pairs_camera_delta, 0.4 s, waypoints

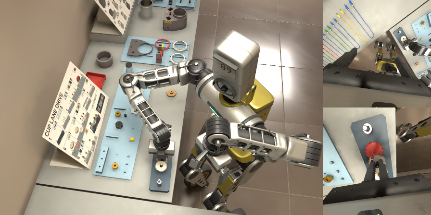R 2 228 1593, 1 58 81, 99 7 -7, 12. L 151 185 1109, 1 59 81, -52 -69 50, 110. Base. Camera 1482, -1 -59 -81

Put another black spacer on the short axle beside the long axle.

R: position x=+0 y=+1 z=+1 grip=+10 | L: position x=+0 y=+0 z=+0 | base forward=+0 left=+0 turn_left=+0.0
